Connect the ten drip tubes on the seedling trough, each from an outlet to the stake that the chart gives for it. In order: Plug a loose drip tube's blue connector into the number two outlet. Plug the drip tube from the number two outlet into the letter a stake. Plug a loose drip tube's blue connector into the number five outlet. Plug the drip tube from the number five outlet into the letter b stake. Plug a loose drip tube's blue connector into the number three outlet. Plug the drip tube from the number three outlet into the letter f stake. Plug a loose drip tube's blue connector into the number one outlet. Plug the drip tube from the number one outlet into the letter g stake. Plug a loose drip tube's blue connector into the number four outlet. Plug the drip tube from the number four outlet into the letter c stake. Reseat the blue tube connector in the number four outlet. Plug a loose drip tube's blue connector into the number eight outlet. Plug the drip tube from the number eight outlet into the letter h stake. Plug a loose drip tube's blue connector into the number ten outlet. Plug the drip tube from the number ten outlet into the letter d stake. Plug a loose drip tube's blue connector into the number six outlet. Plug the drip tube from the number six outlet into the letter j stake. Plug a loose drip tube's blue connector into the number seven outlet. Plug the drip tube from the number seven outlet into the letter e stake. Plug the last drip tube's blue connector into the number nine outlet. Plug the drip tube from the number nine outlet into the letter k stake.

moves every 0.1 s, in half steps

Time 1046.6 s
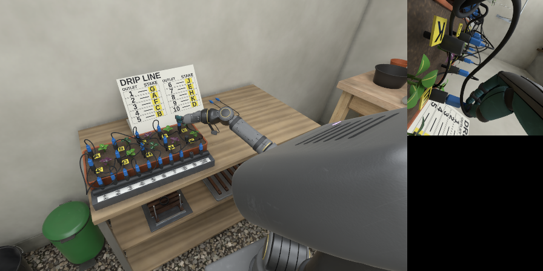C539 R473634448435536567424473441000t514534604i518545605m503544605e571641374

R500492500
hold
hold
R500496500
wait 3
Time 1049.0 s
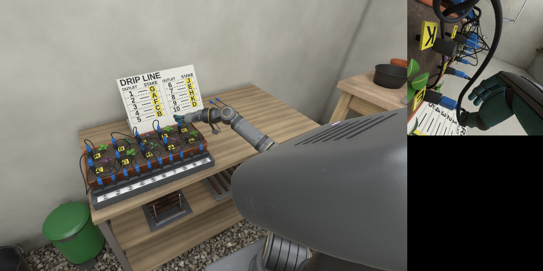C539 R474632446435536567424473441022t514521604i518556606m503556606e573640373

R541444461
R548432457t496499501
R545432455t499501500
R540438459t500502500
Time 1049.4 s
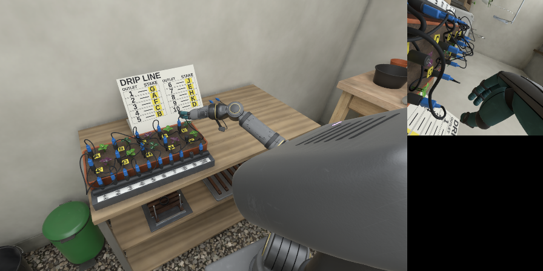C539 R481622440435536567424473441023t512520605i518556606m503556606e580635370

R532446468t501502500
R524460474
R516474483
R508486491
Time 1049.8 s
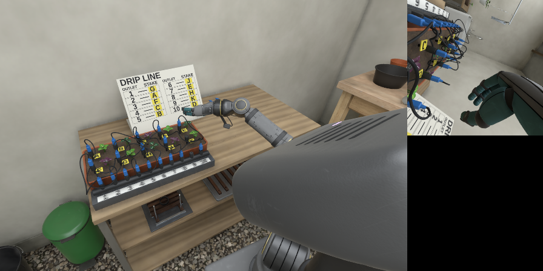C539 R485616436435536567424472441021t512522605i518556606m503556606e584631367

hold
hold
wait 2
R495502497498500499500
R483506492493496496500
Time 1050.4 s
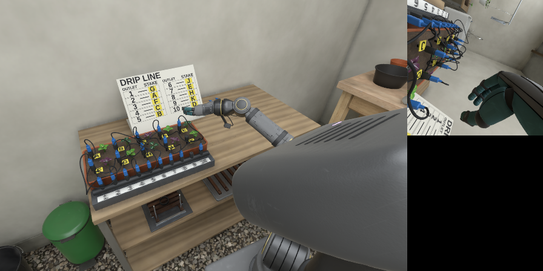C539 R485616435435536567424472441021t512522605i518556606m503556606e584631366

R463514482487492491500
R441522469479488485500
R419530453473484479500
R400534436465482473500
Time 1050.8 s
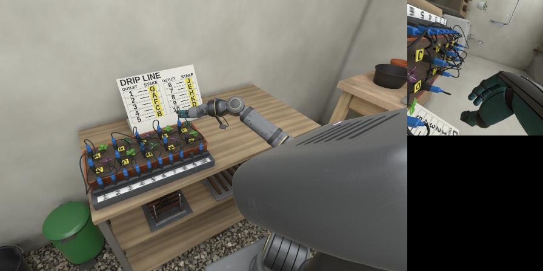C539 R480618432434543562425472440021t512522605i518556606m503556606e579628368

R387536419461482466500
R382536401456484457500e397430497
R389530391454492449500
R406520392456508442500
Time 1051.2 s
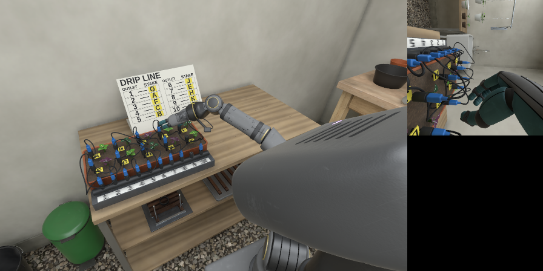C539 R461625418441569542425473439021t512522605i518556606m503556606e565619368

R436512408461528438500e400402442
R470504434467552437500
R506498465470578440500
R536494496470600446500
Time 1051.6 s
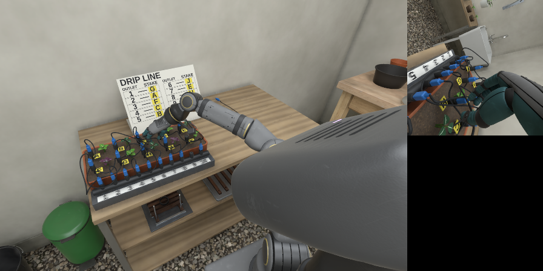C539 R454628405475591534409490459021t512522605i518556606m503556606e551605359

R558492519468618455500
R570494532465630466500
R573496537464638477500e456470448
R573498537464642485500
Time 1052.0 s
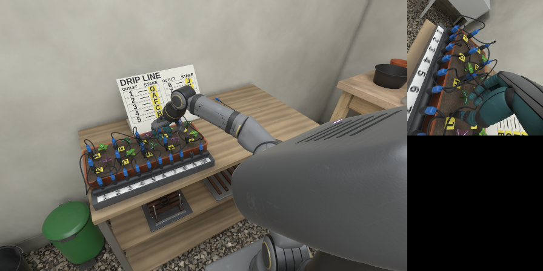C539 R464628408513597519403509521021t512522605i518556606m503556606e544597349

R569498536471646492500
R566494535476648497500
R561486532485648500500e456502484
R559480531495646506500
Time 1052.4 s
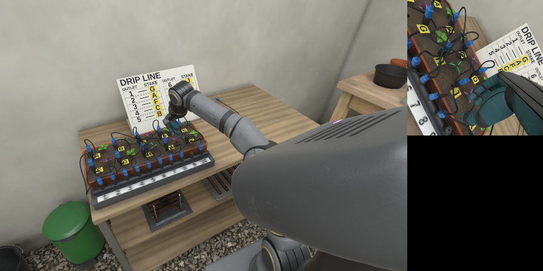C539 R475628412520598491443519580021t512522605i518556606m503556606e538597346

R558472527505642509500
R558468527514638511500e464506483
R557464525520630513500
R557466525525622514500
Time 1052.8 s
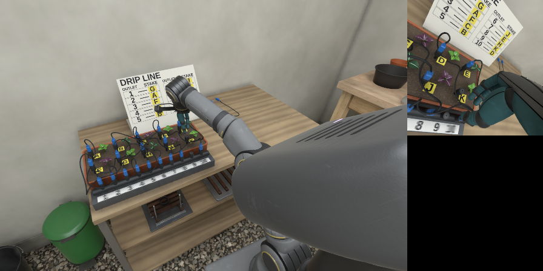C539 R483623416505599485510515598021t512522605i518556606m503556606e533597343

R557468523527612515500e474506489
R557474523527602515500
R554478522527590513500
R551482518526576509500
